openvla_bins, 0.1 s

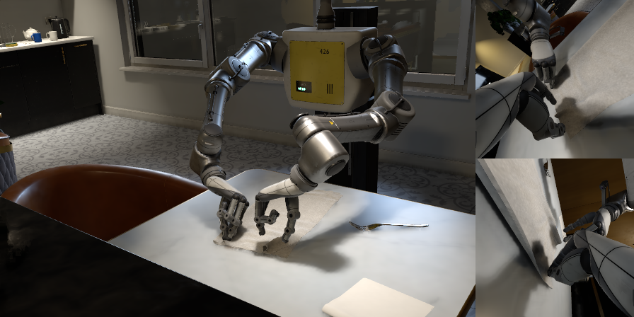R -26 187 1205, -18 92 -35, 83 -5 -56, 0, tips 18 47 134, 18 57 136, 7 49 68, -11 47 60. L 84 171 1133, -8 97 21, 85 18 -50, 27, tips 14 -21 134, 17 -81 136, 7 -47 80, -11 -44 72. Camera 588, -6 -94 -33

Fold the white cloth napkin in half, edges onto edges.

128 128 128 128 128 128 0 128 128 128 128 128 128 128 128 128 128 128 128 128 127 128 128 128 128 67 128 128 128 128 128 128 128 128 128 128 128 128
